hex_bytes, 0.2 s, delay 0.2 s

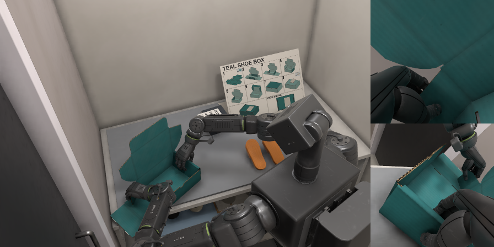R -91 1149 999, 0 100 2, -71 1 -71, 16, tips 13 30 103, 17 58 105, 3 58 105, -11 58 102, -23 55 91. L -314 1148 860, -42 88 22, 79 47 -39, 0, tips 13 -37 102, 19 -49 104, 3 -45 105, -11 -44 101, -23 -47 92. Base. Camera 1203, -6 67 74, 100 9 0

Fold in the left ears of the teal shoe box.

7F37FF81880B7FE804FCB800800800800800800800800800800800800800800800800800800800800800FFF8008008008008008007FF80D7F2800800800800800800800800800
